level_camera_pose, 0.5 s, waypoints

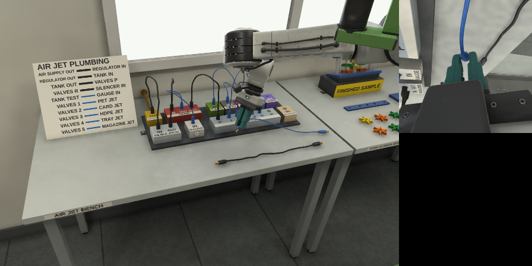R 173 660 1006, -29 91 -28, 70 0 -71, 12. Base. Camera 755, 1 57 82, 100 -2 0
R543665502471591472570500429012 B500500500

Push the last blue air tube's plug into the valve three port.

R547659511504599510593500462000
